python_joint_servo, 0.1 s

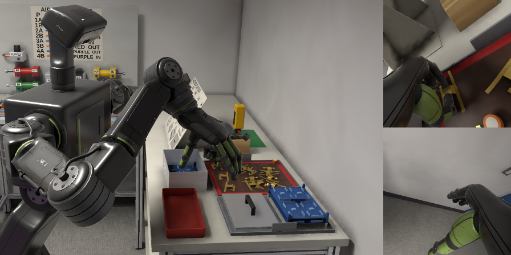R joints 91 42 -54 114 -110 109 -119, 461 -170 363, 0 0 -100, 100 0 0, 96, tips 15 -12 123, 21 106 124, 4 106 125, -13 107 122, -28 104 102. L joints 40 75 -61 80 48 -90 125, 350 633 7, -2 3 -100, 43 -90 -3, 4, tips 17 -32 106, 18 -59 107, 6 -43 72, -10 -40 64, -21 -40 57. Torso joints 469. Base. Camera 612 -1026 754, -21 92 -33, 97 24 5
right.servo_j([1.596, 0.733, -0.940, 1.995, -1.923, 1.906, -2.085])
right.gripper.move(0.096)
right.move_thumb(0.015, -0.012, 0.123)
right.move_index(0.021, 0.106, 0.124)
right.move_middle(0.004, 0.106, 0.125)
right.move_ring(-0.013, 0.107, 0.122)
right.move_little(-0.028, 0.104, 0.102)
left.servo_j([0.701, 1.313, -1.064, 1.398, 0.842, -1.573, 2.188])
left.gripper.move(0.004)
left.move_thumb(0.017, -0.032, 0.106)
left.move_index(0.018, -0.059, 0.107)
left.move_middle(0.006, -0.043, 0.072)
left.move_ring(-0.010, -0.040, 0.064)
left.move_little(-0.021, -0.040, 0.057)
torso.move(0.469)
base.move(0.000, 0.000, 0.000)

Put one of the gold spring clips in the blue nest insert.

left.servo_j([0.704, 1.316, -1.062, 1.401, 0.843, -1.577, 2.185])
left.gripper.move(0.002)
left.move_thumb(0.017, -0.033, 0.105)
left.move_index(0.018, -0.056, 0.106)
left.move_middle(0.006, -0.043, 0.069)
left.move_ring(-0.010, -0.040, 0.061)
left.move_little(-0.021, -0.040, 0.056)
